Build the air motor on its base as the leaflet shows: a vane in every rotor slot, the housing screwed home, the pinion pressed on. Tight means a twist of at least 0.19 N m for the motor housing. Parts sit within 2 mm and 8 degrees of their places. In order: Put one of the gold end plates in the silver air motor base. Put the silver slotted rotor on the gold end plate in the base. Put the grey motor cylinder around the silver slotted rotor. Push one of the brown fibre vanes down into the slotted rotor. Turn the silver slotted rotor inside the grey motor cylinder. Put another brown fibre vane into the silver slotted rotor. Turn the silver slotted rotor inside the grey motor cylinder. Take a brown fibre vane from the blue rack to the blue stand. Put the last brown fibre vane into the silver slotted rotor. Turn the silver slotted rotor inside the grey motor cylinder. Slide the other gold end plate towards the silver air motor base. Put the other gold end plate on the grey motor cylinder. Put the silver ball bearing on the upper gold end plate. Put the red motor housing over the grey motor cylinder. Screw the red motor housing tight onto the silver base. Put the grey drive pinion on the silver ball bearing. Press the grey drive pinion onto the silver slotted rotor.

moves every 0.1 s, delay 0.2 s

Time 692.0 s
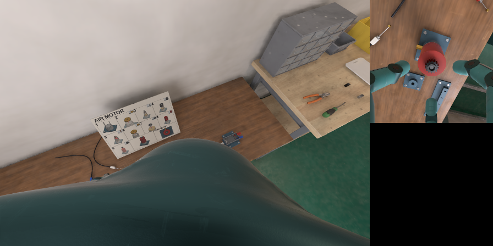C564 R419695257500600500522500403070t500457653i537521653m462522653e488642244

R500503501t500505500i495497500m505497500
R500505501t500506500
R500507501t500506500i495497500m505497500
R500507500t500506500i494497500m505497500
R500507500t500506500i494497500m505497500
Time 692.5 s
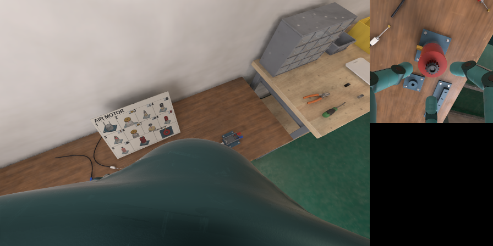C564 R418696257500600500522500403060t500462653i533519653m467519653e488642244

R500506500t500506500i494497500m505497500
R500505500t500506500i494497500m505497500
R501505500t500506500i494497500m505497500
R501504500t500506500i494497500m505497500
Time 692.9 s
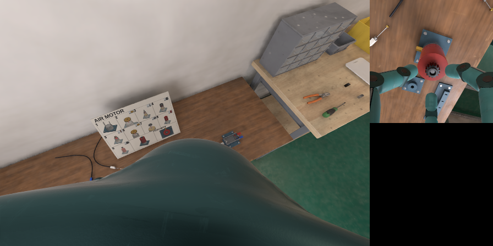C564 R418699257500600500522500403045t500470653i526515653m473516653e488642244

R500504500t500506500i494497500m505497500
R499503500t500506500i494497500m505497500
R499503500t500506500i494497500m505497500
R500503500t500506500i494497500m505497500
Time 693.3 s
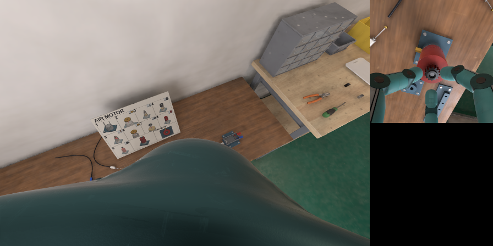C564 R418701257500600500522500403030t500478653i519511653m479512653e488642244

R500504499t500506500i494497499m505497500
R500505499t500506500i494496499m505497500
R501505500t500506500i494497500m505497500
R501505500t500506500i495497500m505497500
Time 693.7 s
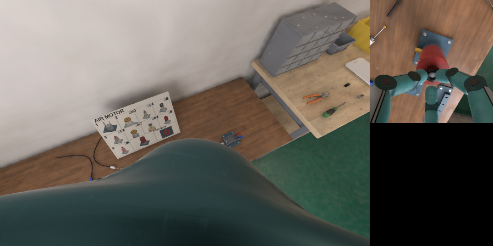C564 R418703257500600500522500402015t500485653i513507653m484509653e488642244

R501507500t500500499i500500499m505497500
R500510500i501500499
R500512500t500508496i491495495m508495495
R501513501i490494496
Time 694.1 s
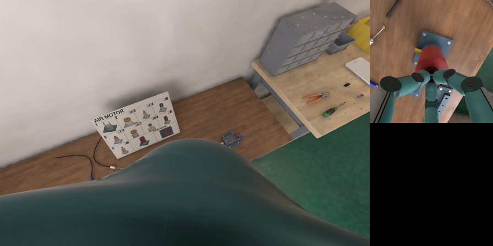C564 R418703257499600500522500403009t500488653i511506652m489506653e487642245

R501514501
hold
R501515500
Rt500505498i489494496m507496496
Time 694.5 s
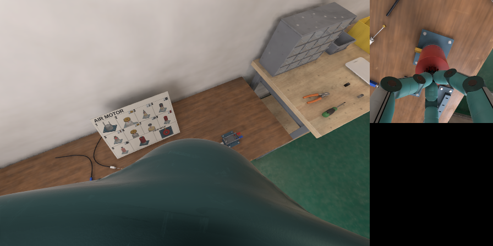C564 R417704257499600500522501403004t500492651i511506652m491505651e486642245

Rt500506498i488493495m508495496
Rt500507497i487493494m509495495
Rt500508497i486492494m510494495
R501516501t500508496i485491493m511494494
R502518501t500509495i484491492m512493493
R502520501t500510495i483490491
R502522501t500511495i482490491m514492492
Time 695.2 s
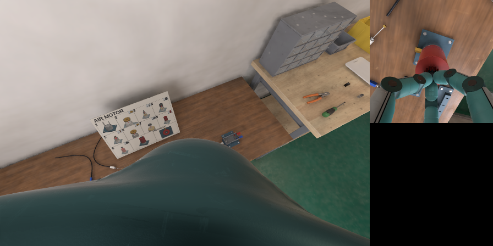C564 R417703257499600501522501403003t500493651i510506652m492505651e486642245

R502523501t500512494i481489490m515492491
R496502502500500499500t500513494i480489489m516491490
Rt500513493i479488488m517490489
R495503502500500500500t500514492i479488487
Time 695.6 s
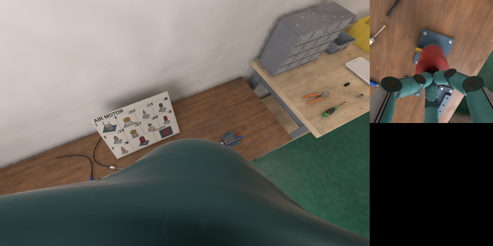C564 R416704257498600501522501403003t500493651i510506651m492505651e486642245

Rt500515491i478487485m518489487
Rt500516490i477487484m519489486
Rt500517490i476486484m520488485
R496503501t500511493i482489488m515491489
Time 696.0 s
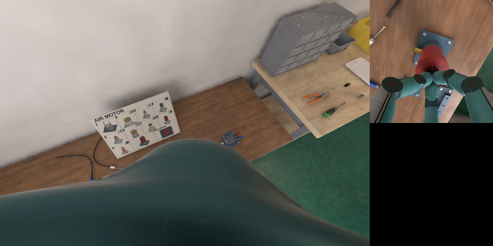C564 R418703257500600501522501403002t500493652i510506652m492505651e487642245

R496502501t500491499i501501497m497502498
R496502501499500501500t500474501i522512501m477513501
R496500501t500468502i528516501m471517502
R499499501t500473501i529517501m474515502
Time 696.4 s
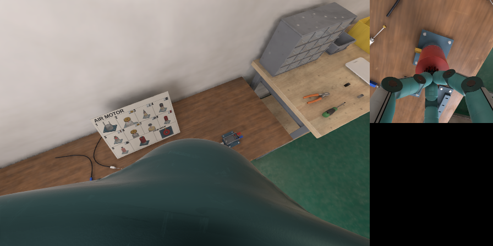C564 R418703257500600500522500403003t500492651i510506651m492505651e487642245

R501498500i514508500m487508500
R501496500i504502500m495503500
R501494500
R500491501
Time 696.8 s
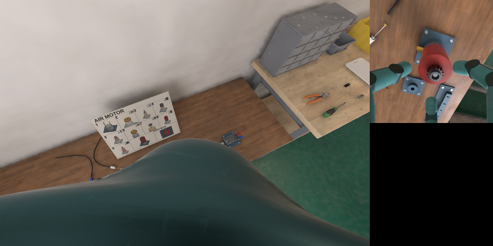C564 R418703257499600499522500402069t500458652i539522652m464521652e488642244

R500488501
R499487501
R499489501
R500492501
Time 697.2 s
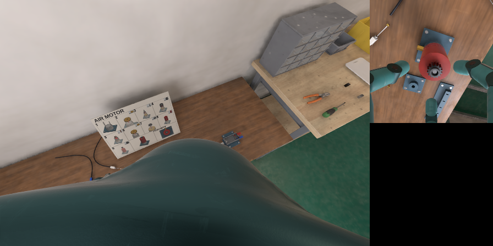C564 R418699257499600500522500403071t500457652i538522653m462522653e488642244

hold
hold
hold
hold
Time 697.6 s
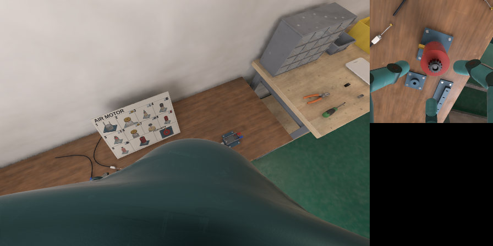C564 R417696257499600500522500402071t500457652i538522653m462522653e488642245

Rt500499500i501500500
R500496500500499500500t500494500i505503500m494503500
R500492500500498500500t500488500i510506500m490506500
R501486501500497500500t500487500i512507500m488507500
R503480502500496500500
R506473504500495500500
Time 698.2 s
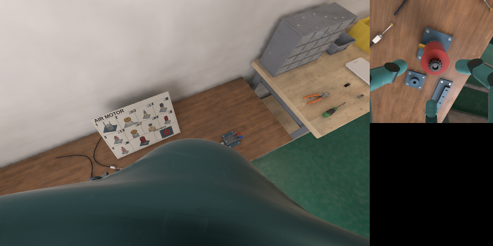C564 R417694257499600500524500403081t500451652i542524653m458524653e488642244

R510470506500493500500
R518472510500492500500
R525477514500493500500
R530483518500494499500
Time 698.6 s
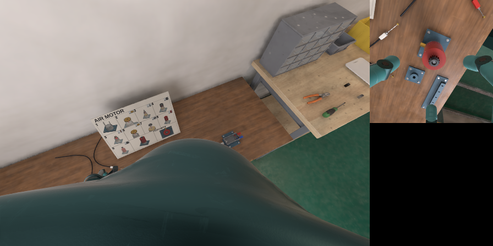C564 R420684259498600499531500405100t500442652i550529653m450529653e490643245

R531486519500494499500
R530487518500494500500
R527488517501495500500
R523490515501496500500
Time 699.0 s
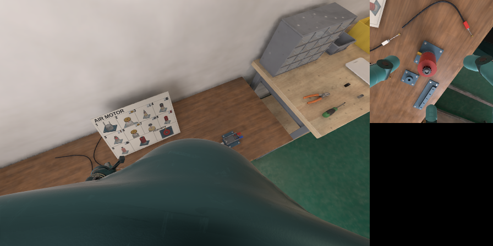C564 R431676266499600499540500408100t500442652i551529653m450529653e499644246

R519493512500497499500
R513495509500497499500
R508497505
R503499503
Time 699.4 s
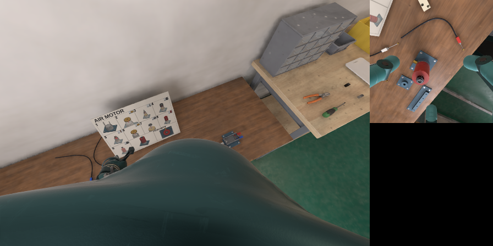C564 R441672272499600499545500411100t500442652i551529653m450529653e507644245

hold
hold
hold
hold
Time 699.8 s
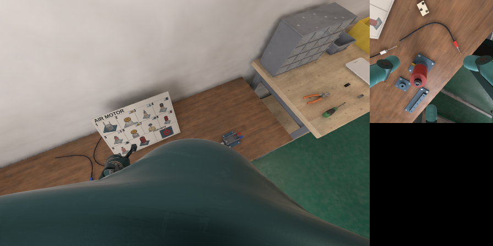C564 R443671273499600499547500412100t500442652i551529653m450529653e509644245

hold
hold
hold
hold
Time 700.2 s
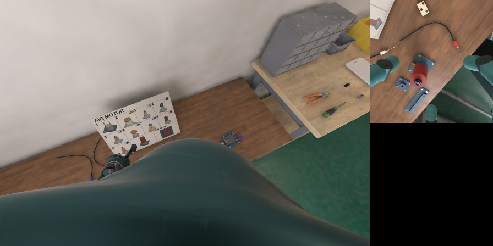C564 R443671273499600500547500412100t500442652i551529653m450529653e508644245

hold
hold
hold
hold
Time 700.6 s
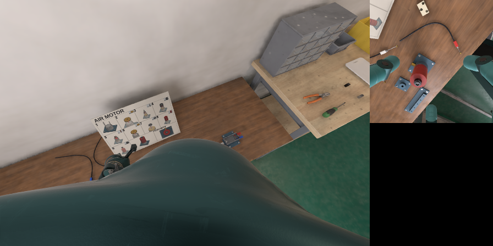C564 R443671273499600500547500412100t500442652i551529653m450529653e508644245

done
